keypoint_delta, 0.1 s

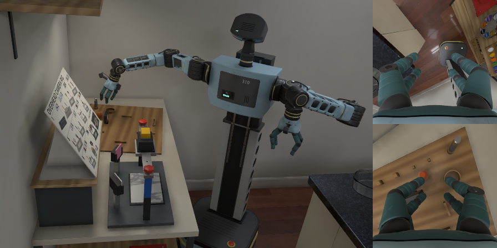R -384 852 1884, -31 94 12, 35 0 94, 37, tips 18 -26 131, 19 27 131, -19 27 131, -19 -26 131. L 454 698 1213, 0 100 0, -89 0 46, 60, tips 19 38 131, 19 -38 131, -19 -37 131, -19 38 131. Base. Camera 978, 4 46 89, 100 -9 0

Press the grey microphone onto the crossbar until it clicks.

R479514531500498505497498497t500499500i500500500m500500500r500500500 L500500500496500502504500498t500500500i500501500m500500500r500500500 B500500500
